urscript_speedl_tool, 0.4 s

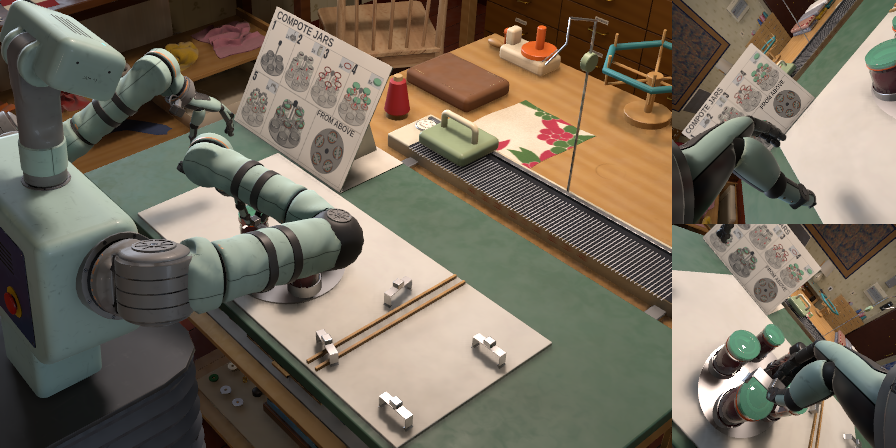R -164 1025 1402, 0 100 0, 72 0 70, 12, tips 13 26 105, 17 50 105, 3 51 105. L -273 1019 1679, 0 100 0, -82 0 -57, 72, tips 13 3 104, 18 -82 105, 4 -81 105. Base. Camera 1195, -1 60 80, 100 1 0

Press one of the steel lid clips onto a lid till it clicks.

speedl(in_tool([-0.005, 0.000, 0.001, 0.00, 0.00, 0.00]), a=5) # right
rq_move(255) # right
set_thumb([0.000, 0.000, 0.000]) # right
set_index([0.000, 0.000, 0.000]) # right
set_middle([0.000, 0.000, 0.000]) # right
speedl(in_tool([0.002, 0.000, 0.002, 0.00, 0.00, 0.00]), a=5) # left
rq_move(26) # left
set_thumb([0.000, 0.000, 0.000]) # left
set_index([0.000, 0.000, 0.000]) # left
set_middle([0.000, 0.000, 0.000]) # left
set_base([0.000, 0.000, 0.000])
